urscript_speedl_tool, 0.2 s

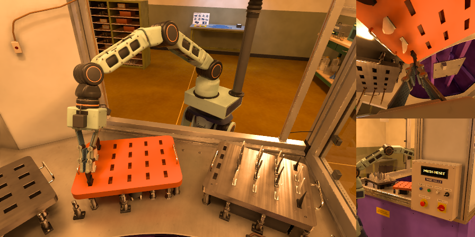R -271 467 438, -5 90 -44, 99 0 -11, 4. Base. Camera 637, 2 54 84, 100 -3 0

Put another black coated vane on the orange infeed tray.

speedl(in_tool([0.012, 0.002, 0.022, 0.00, 0.00, 0.00]), a=5)
rq_move(255)
set_base([0.000, 0.000, 0.00])
